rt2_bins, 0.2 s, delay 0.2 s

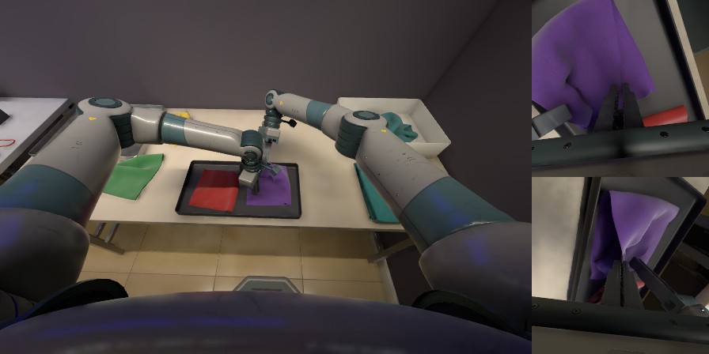R 598 32 60, -57 20 -80, -82 -19 54, 2. L 512 56 20, 1 -1 -100, -94 34 -1, 9. Base. Camera 128 3 679, 56 2 -83, 3 -100 0

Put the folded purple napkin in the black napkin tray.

0 128 128 128 128 128 128 255 128 128 133 128 127 129 239 128 128 128
